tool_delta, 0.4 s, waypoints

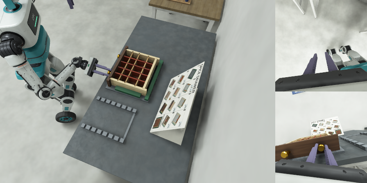R -194 970 719, 94 0 -35, -33 34 -88, 28. L -510 825 1261, 0 100 0, 8 0 -100, 34. Base. Camera 1021, 0 86 51, 100 0 0

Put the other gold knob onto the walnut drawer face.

R500500502500501587472 L500500500500500500500 B501500500
